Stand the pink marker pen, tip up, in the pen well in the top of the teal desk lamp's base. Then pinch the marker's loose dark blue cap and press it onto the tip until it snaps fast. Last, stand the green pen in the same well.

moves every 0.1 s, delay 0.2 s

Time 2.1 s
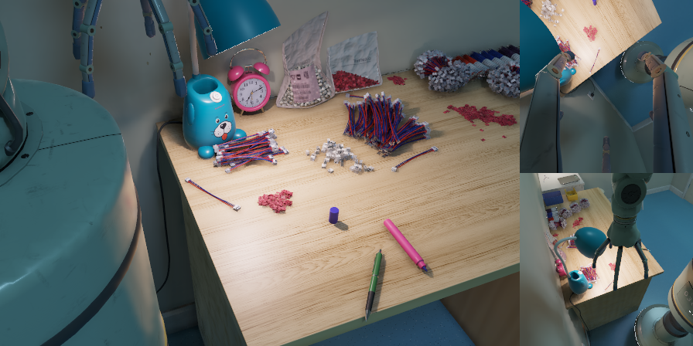C540 R457588418500600500407500464182t500400692i595469692m559581692r441581692l405469692e459465389

hold
Rt500511505i495502503m497495503r503495503l505502503
Rt500553514i474508510m484478510r516478510l526508510
Rt500598508i444518514m465452514r535452514l556518514
Rt500624483i434522510m457441509r543441509l566522510
Rt500608459i441519502m464450502r536450502l559519502
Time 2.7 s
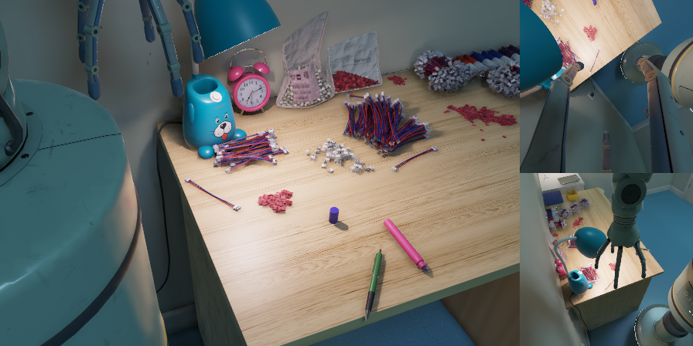C540 R457588418500600500407500464138t500438704i578475699m548567699r452567699l422475699e459465389

Rt500561466i468510498m481474498r519474498l532510498
Rt500514490i488504498m494492499r506492499l512504498
Rt500496503i499500499m500499499r500499499l501500499
Rt500480513i496501488m497496488r503496488l504501488
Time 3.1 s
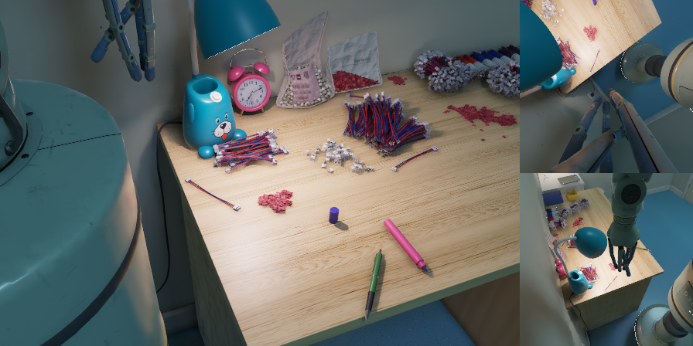C540 R457588418500600500407500464047t500564668i512496704m507510704r493510704l488496704e459465389

Rt500462518i496501463m497496463r503496463l504501463
Rt500449519i502499439m502502439r498502439l498499439
Rt500464509i508497445m505506444r495506444l492497445
Rt500471510m502503469r498503469
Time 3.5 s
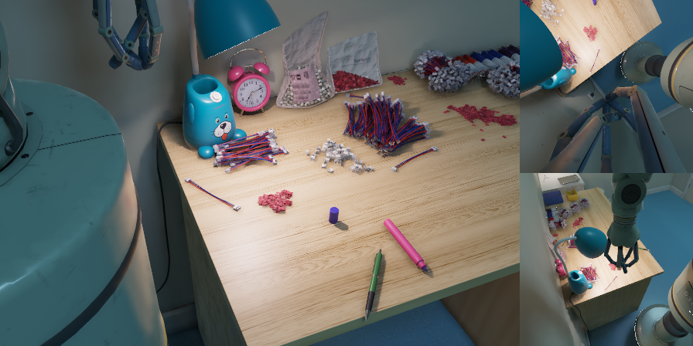C540 R457588418500600500407500464019t500532686i506498678m505506679r495506679l494498678e459465389

Rt500472513i503499492m498497480r502497480l497499492
Rt500490502i502499497m501501495r499501495l498499497
Rt500495500i501500498m499499499r501499499l499500498
Rt500490502m496495503r504495503
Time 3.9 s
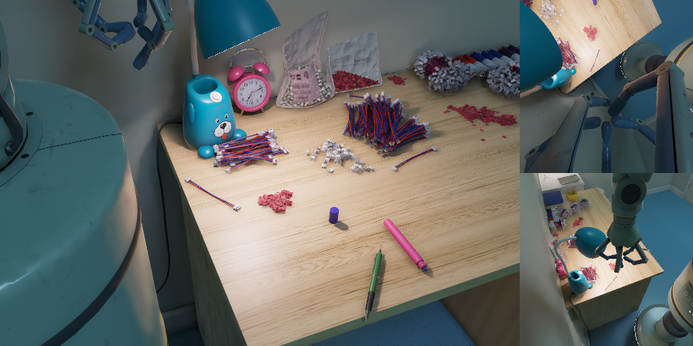C540 R457588418500600500407500464012t500508690i514495636m508511635r492511635l486495636e459465389

Rt500490502
Rt500490502m496495503r504495503
Rt500490501m498498504r502498504
Rt500490501m499498504r501498504
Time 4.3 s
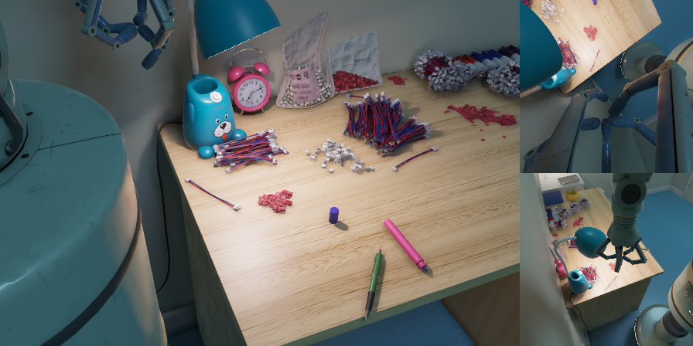C540 R457588418500600500407500464004t500494693i515495633m505507637r494508638l485495633e459465389

Rt500490501m499499505r501499505
Rt500490501m500500505r500499505
Rt500490500m500500505r500500505
Rt500490500m501501505r499501505
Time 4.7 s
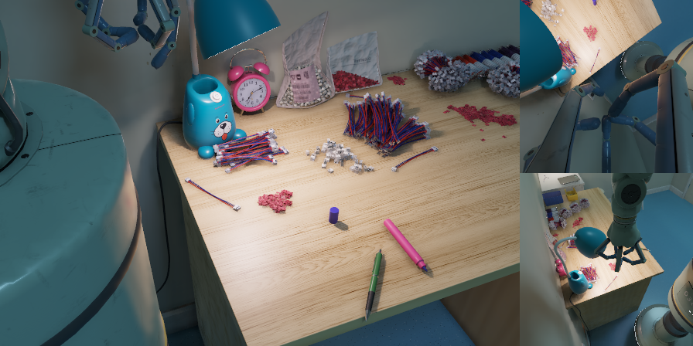C540 R457588418500600500407500464012t500481694i515495633m505507645r495507646l485495633e459465389

Rt500490500m501501505r499501505
Rt500492500m501502505r499502505
Rm501502505r499502505
Rt500499499m501502505r499502505
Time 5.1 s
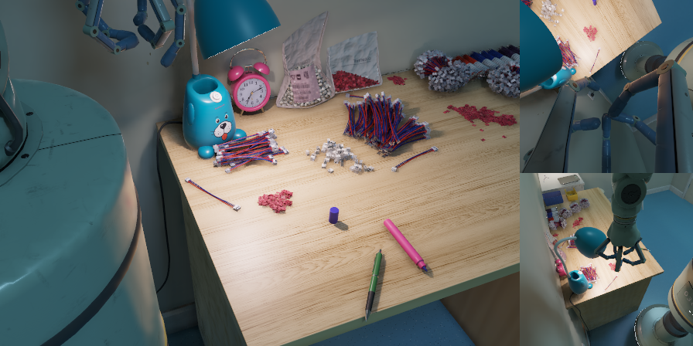C540 R457588418500600500407500464023t500468694i515495633m506508652r494509653l485495633e459465389

Rm496495503r504495503
Rt500501499m496495503r504495503
Rt500502499m496495502r504495502
Rm496494502r504494502
